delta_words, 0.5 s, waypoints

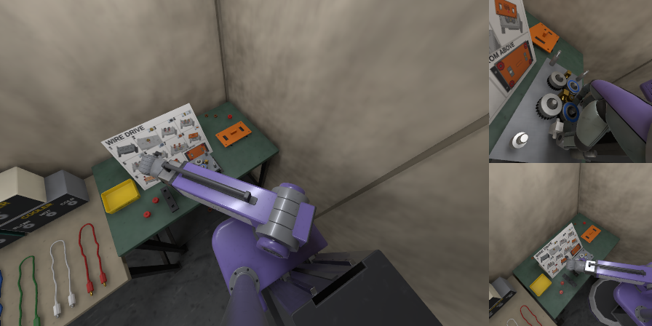R -265 747 362, 0 100 0, 93 0 36, 14, tips 18 24 105, 17 73 105, 7 32 70, -8 28 64, -17 31 56. Base. Camera 826, 0 86 50, 100 0 0

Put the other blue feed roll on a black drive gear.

R right 2 up 17 away 5 ccw 1 open 8t498494502i499506500m500500504r500500502l500500501 B500500500
